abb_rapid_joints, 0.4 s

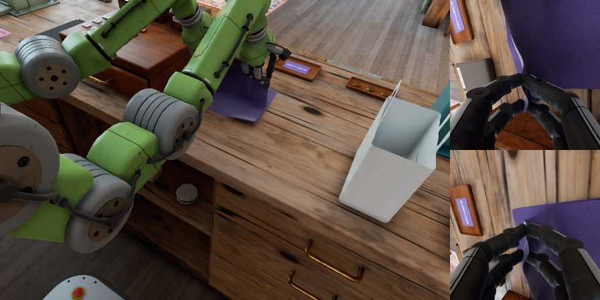R joints -1 26 56 39 139 114 -32, 727 -205 994, 47 -5 -88, -88 9 -47, 0, tips 18 -3 148, 18 8 149, -18 3 147, -18 -8 148. L joints -23 36 43 40 28 -106 42, 723 -50 992, 51 -12 -85, -83 19 -53, 0, tips 19 2 147, 18 -8 149, -18 -6 147, -18 5 147. Torso joints 641. Camera 51 -458 1414, 63 32 -71, 51 -86 7
T_ROB_R: MoveAbsJ [-0.7,26.2,56.4,38.8,138.9,114.1,-32.0], vmax, fine, tool0;
T_ROB_R: g_MoveTo 0.0;
T_ROB_R: Set_thumb [18.2,-2.9,147.9];
T_ROB_R: Set_index [18.4,7.6,148.6];
T_ROB_R: Set_middle [-18.4,3.3,146.7];
T_ROB_R: Set_ring [-18.4,-7.6,147.7];
T_ROB_L: MoveAbsJ [-23.1,35.5,43.1,40.4,28.2,-105.8,42.4], vmax, fine, tool0;
T_ROB_L: g_MoveTo 0.0;
T_ROB_L: Set_thumb [18.6,2.4,147.5];
T_ROB_L: Set_index [18.4,-8.0,148.7];
T_ROB_L: Set_middle [-18.4,-5.7,147.3];
T_ROB_L: Set_ring [-18.4,5.0,147.2];
Set_torso [640.6];

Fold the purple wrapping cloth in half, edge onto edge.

T_ROB_R: MoveAbsJ [-0.4,28.3,49.8,37.8,143.2,108.1,-29.7], vmax, fine, tool0;
T_ROB_R: Set_thumb [18.3,12.1,140.3];
T_ROB_R: Set_index [18.4,-15.4,137.2];
T_ROB_R: Set_middle [-18.4,-14.3,136.9];
T_ROB_R: Set_ring [-18.4,12.7,137.1];
T_ROB_L: MoveAbsJ [-22.6,36.9,37.9,38.4,25.4,-99.2,39.6], vmax, fine, tool0;
T_ROB_L: Set_thumb [18.5,-11.3,140.8];
T_ROB_L: Set_index [18.4,14.7,137.5];
T_ROB_L: Set_middle [-18.4,13.1,137.6];
T_ROB_L: Set_ring [-18.4,-13.6,137.6];
